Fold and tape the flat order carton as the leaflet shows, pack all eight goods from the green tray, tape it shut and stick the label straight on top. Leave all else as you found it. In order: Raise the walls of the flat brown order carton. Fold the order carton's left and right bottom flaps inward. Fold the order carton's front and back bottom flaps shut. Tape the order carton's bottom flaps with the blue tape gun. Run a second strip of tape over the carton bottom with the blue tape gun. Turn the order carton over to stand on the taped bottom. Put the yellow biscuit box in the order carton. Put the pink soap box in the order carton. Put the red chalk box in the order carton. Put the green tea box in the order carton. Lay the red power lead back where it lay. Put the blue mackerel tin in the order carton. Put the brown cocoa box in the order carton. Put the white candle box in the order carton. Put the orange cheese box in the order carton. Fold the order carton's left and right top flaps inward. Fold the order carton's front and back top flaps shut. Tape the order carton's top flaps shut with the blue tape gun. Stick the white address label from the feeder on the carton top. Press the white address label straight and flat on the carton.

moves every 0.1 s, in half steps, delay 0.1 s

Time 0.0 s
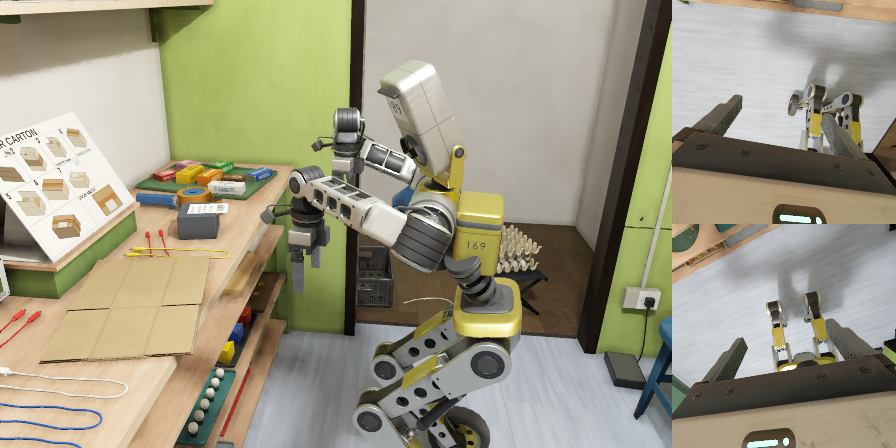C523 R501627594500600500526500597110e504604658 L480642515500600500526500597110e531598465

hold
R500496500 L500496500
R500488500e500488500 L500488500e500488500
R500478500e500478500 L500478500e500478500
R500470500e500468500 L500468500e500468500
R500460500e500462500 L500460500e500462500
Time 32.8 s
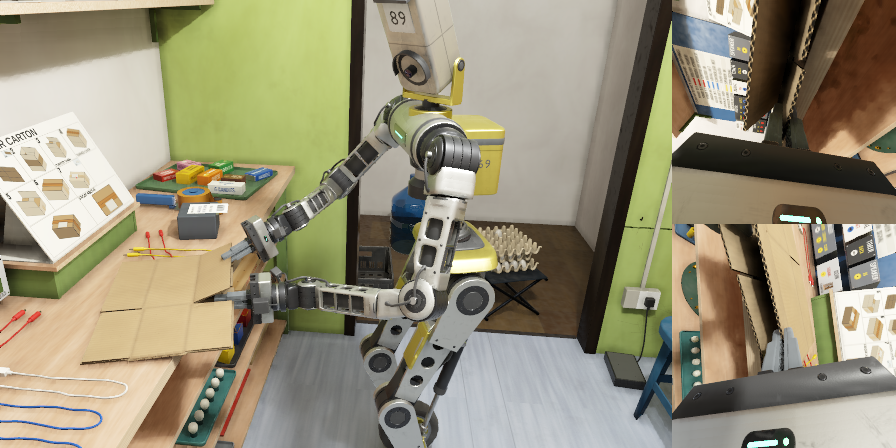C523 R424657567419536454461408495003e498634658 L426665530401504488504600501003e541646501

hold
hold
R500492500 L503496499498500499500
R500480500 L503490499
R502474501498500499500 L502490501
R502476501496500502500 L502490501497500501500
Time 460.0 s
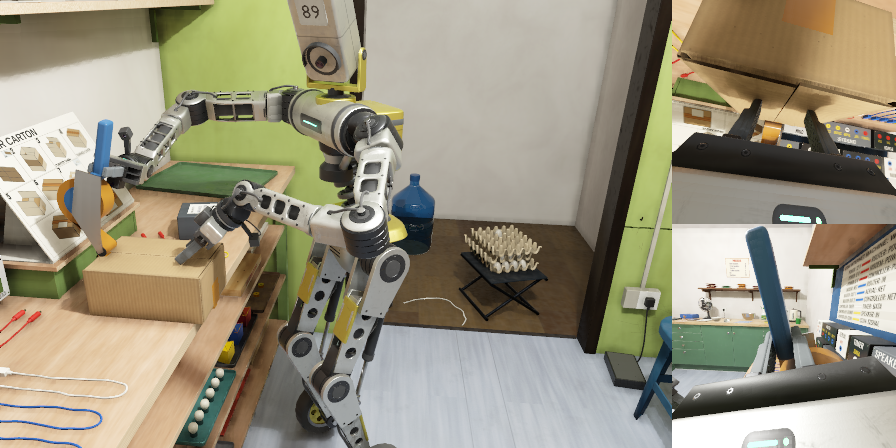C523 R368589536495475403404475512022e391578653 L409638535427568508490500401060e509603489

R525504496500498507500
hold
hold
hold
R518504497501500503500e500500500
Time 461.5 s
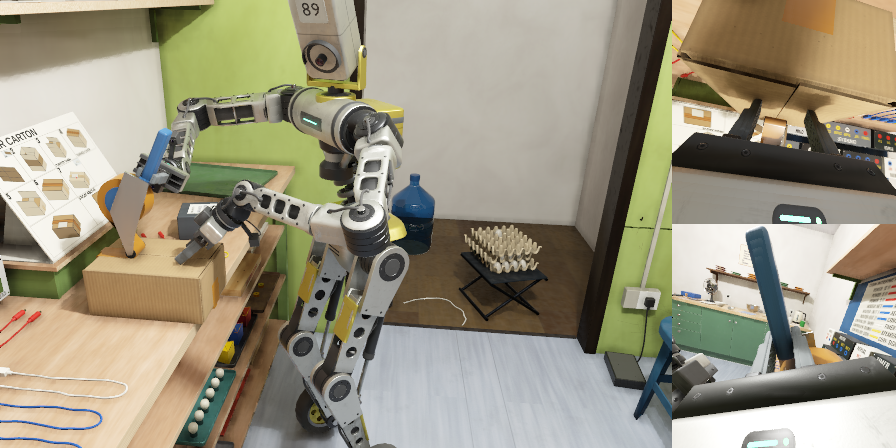C523 R395591533500476403411456511022e391584655 L409638535427568508490500401060e509602490

R535506495
R520504498
R505504499499500497500
hold
hold
L507498495499500497460
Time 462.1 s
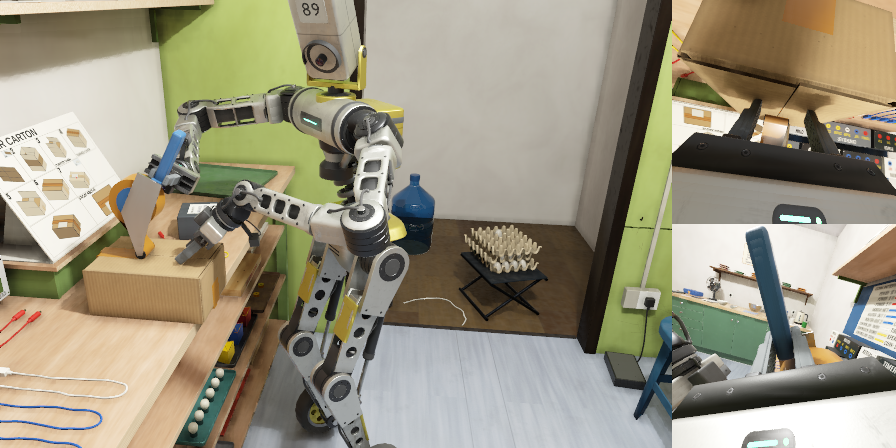C523 R400591533501477403412454511022e391585655 L409638535427568508490500401060e509602490

L511482493499502497460
L510474490504502498460
R500502500 L511478485510498494487
L508482482517494491500
L507484479520490489500
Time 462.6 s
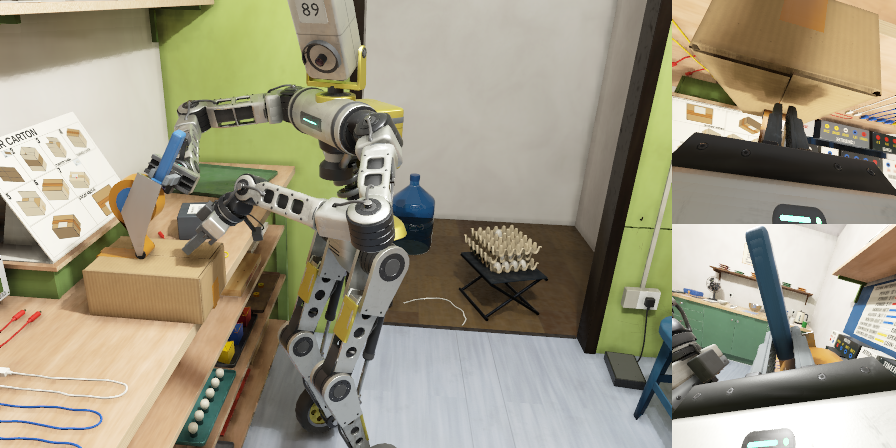C523 R400591532501477403412454510022e391585655 L412633533429569510490504401007e511598488

L507488479524488486500
L506490478527486485500
L503494479527486485500
L502498480527488485500
L503500483525490484500
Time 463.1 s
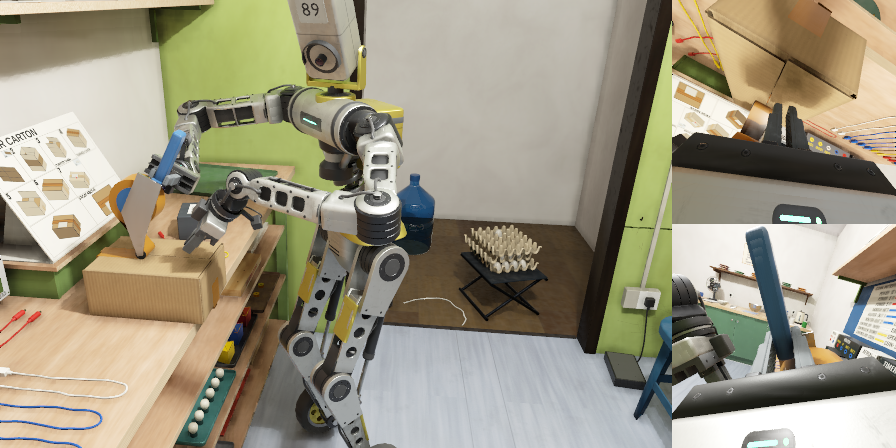C523 R400591532501477403412454510022e391585655 L413630526437575520504529404007e514594486

L500502484524490486500
L499502486524490486500
L499504486524490486500
L499502486526490487500
L500504488526490487500
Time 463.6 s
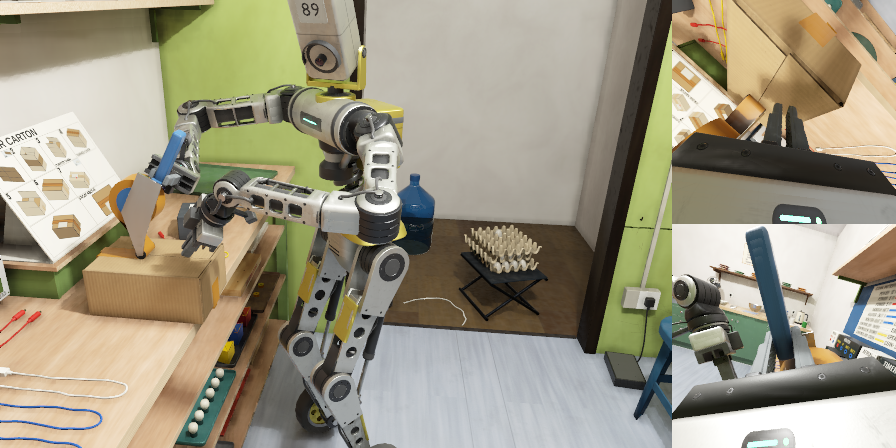C523 R400591532501477403412454510022e391585655 L413630522444577531517547414007e514594486

L499504490523490488500
L499504490523490488500
L499504490523490488500
L499506490523490488500
L499508495523490488500
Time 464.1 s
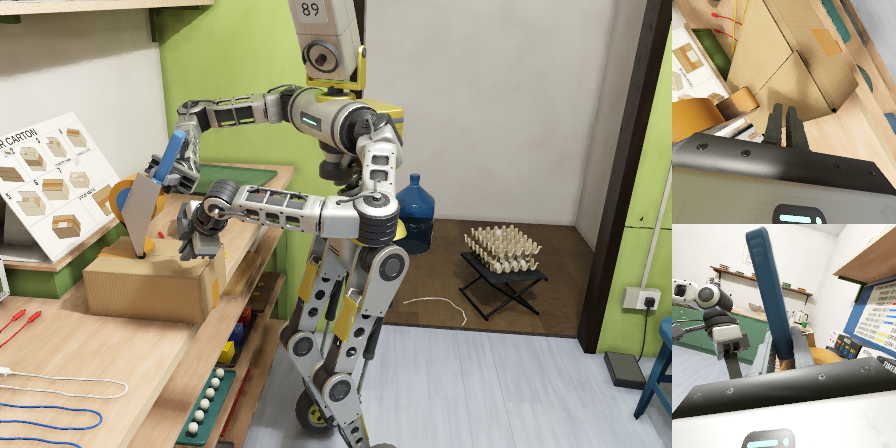C523 R400591532501477403412454510022e391585655 L413631519450574545533564431007e512596487

L498508496520492489500
L496512495520492489500
L496516495519492490500
L495516497518492489500
L496514500517494491500
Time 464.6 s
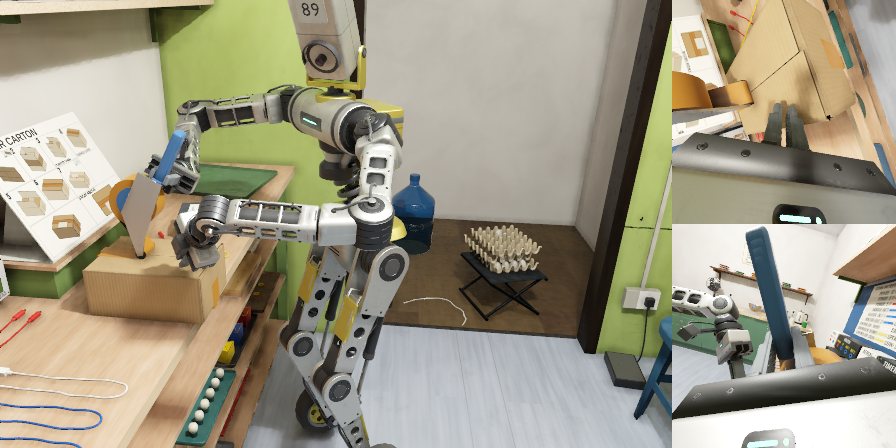C523 R400591532501477403412454510022e391585655 L412635518453569555545572448007e510599488

L498514499509496496500
L499514497
L500512500
L500514500
L500514500
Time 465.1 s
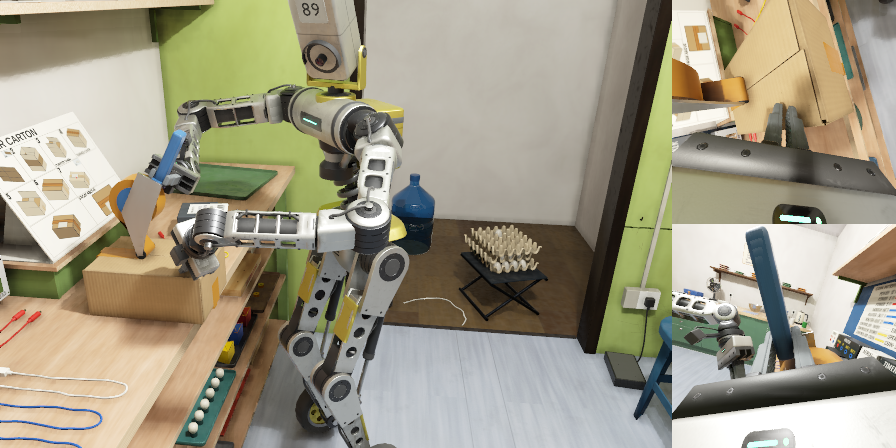C523 R401591532501476403412454510022e391585655 L412637518454567558548574453007e509600489

L500512500499500497500
hold
hold
R518506497501500503500e499498495 L499512502
R538508494501500505500 Le498500499
R546510492501500505500
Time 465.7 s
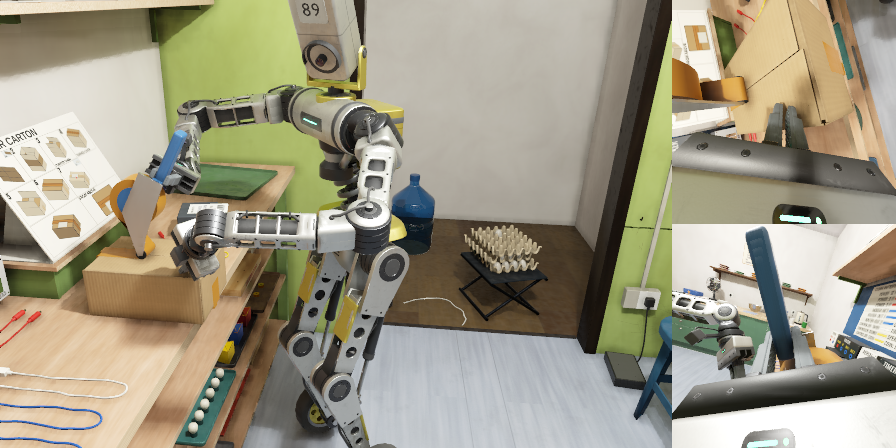C523 R403592532501477403413451511022e391584653 L412637518454567558548574453006e509600489

R545510494500500507500
R547510495500500507500
R545510494501500505500
R545510494501500505500
R545510494501500505500
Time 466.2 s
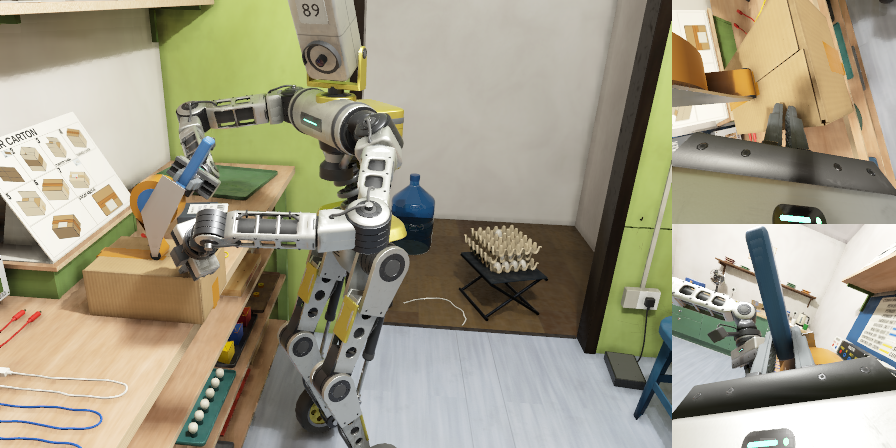C523 R415593531503478403418444510022e392585650 L412637518454567558548574453006e509600489

R545512494501500505500
R545512494501498505500
R545512494500498504500
R545512494500500504500
R545512494502500504500
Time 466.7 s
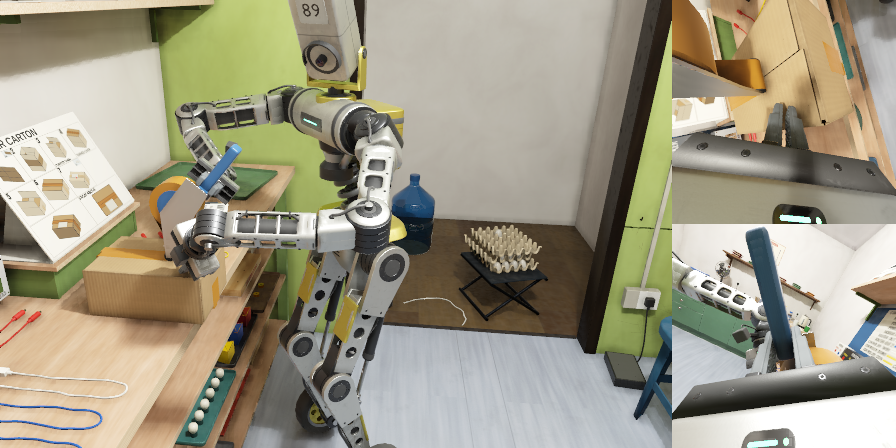C523 R428595529505479402424436510022e393585642 L412637518454567558548574453006e509600489

R544512495502500504500e506498469
R544512495501500503500
R545512494501500503500
R546512492501500503500
R545512494500498504500
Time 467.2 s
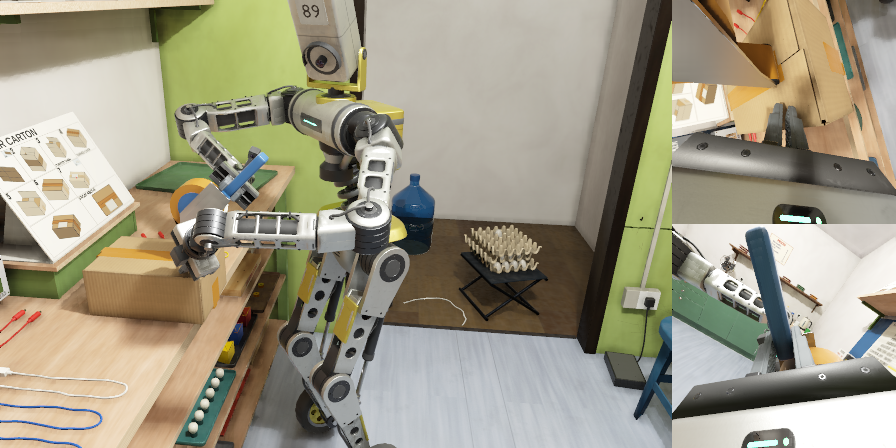C523 R441598528506481402430429509022e395584634 L412637518454567558548574453006e509600489

R542512494501498503500
R541510493501500503500
R535508495
R525504496
R518500497
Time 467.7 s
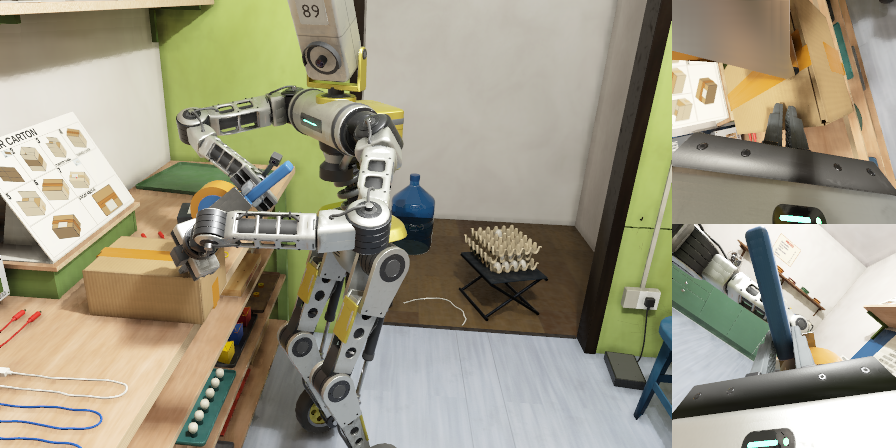C523 R451600527508482402435424508022e397586627 L412637518454567558548574453006e509600489

R515498497
R514500499500500496500
R513502498
R511504497
R506506497
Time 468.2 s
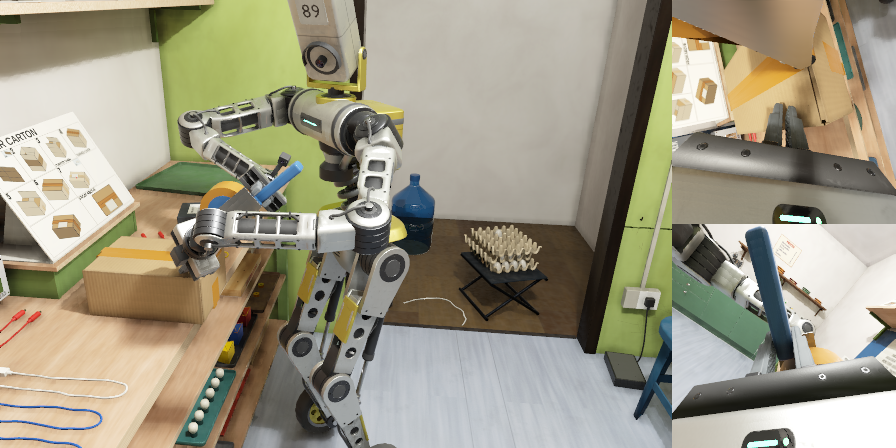C523 R456600526508483402433426508022e399588624 L412637518454567558548574453006e509600489

R503506499
R497508501
R493510500
R489512498
R487512499
